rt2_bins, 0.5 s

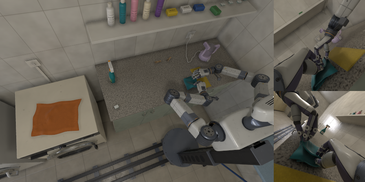R 554 -142 44, 9 49 -87, 15 85 50, 9, tips 16 34 125, 21 57 126, 4 59 125, -12 59 122, -28 61 110. L 471 -119 72, 54 -20 -82, -77 27 -57, 0, tips 15 -39 125, 22 -50 126, 4 -53 126, -13 -47 122, -28 -49 110. Base. Camera 123 729 1196, 37 -23 -90, -34 -94 10

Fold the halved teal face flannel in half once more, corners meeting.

0 128 127 127 128 128 128 255 128 133 128 128 122 127 128 122 128 128 122 128 128 121 128 128 128 128 128 128 128 255 128 128 128 128 128 128 128 128 128 128 128 128 128 128 128 128 128 128
